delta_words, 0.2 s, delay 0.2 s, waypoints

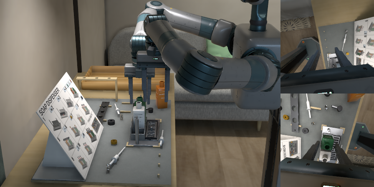R -6 683 1649, 0 100 0, 100 0 -6, 64. L 51 536 1324, 0 100 1, -100 0 7, 63. Base. Camera 1661, 0 37 93, 100 1 0

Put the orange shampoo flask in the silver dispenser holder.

R right 27 up 40 away 59 ccw 5 open 3 L up 1 near 1 tipaway 0 B500500500
